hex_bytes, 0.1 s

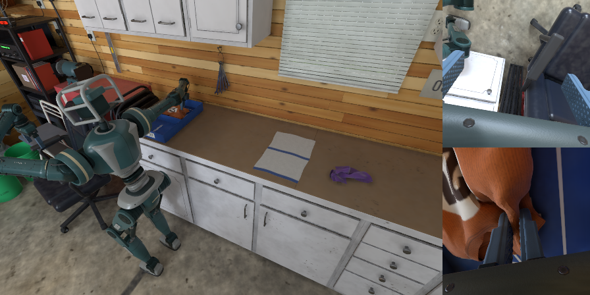R -361 954 1709, -15 95 -27, 45 31 84, 9. L -1048 749 1028, 1 100 2, -89 0 46, 110. Base. Camera 984, -3 63 78, 100 5 0

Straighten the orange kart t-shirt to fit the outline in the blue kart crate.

80081C7FF7787F8803D2F800800800800800800000800800800
